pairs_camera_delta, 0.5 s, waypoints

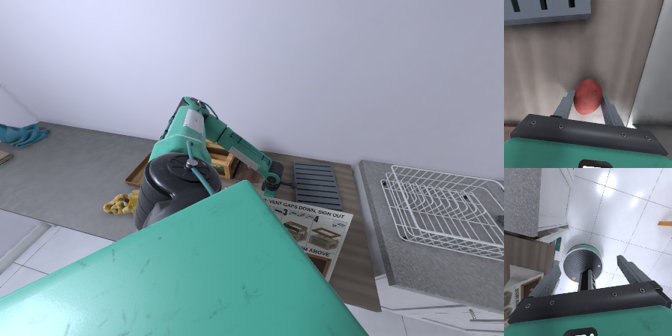R 495 423 232, 0 67 75, 21 73 -65, 110. L 90 156 832, 1 67 75, -35 70 -62, 51. Base. Head 58 48. Camera 748, 0 -67 -75

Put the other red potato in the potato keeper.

R: position x=+0 y=+0 z=+0 | L: position x=+2 y=-30 z=-26 grip=-5 | base forward=+0 left=+0 turn_left=+0.0 | head pan=-0.1 tilt=+0.0
